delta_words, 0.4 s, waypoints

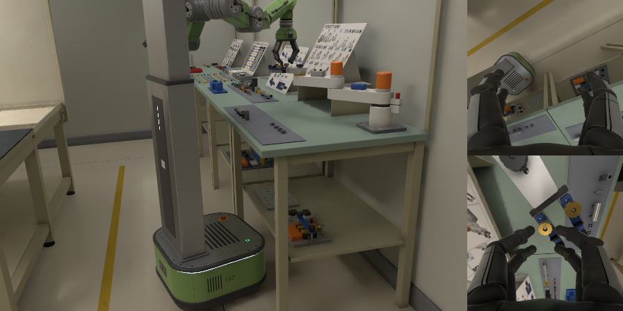R 231 170 1933, -1 100 8, -99 0 -16, 31, tips 19 -24 147, 18 24 147, -18 23 146, -18 -24 146. L -391 204 2209, 0 100 0, 27 0 96, 126, tips 18 74 147, 18 -74 147, -18 -74 147, -18 74 147. Base. Camera 1196, -1 30 95, 100 4 0

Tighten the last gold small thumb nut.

R down 6 tipaway 0 open 1t500500500i500500500m500500500r500501500 L left 1 down 1 tipaway 0 B500499500
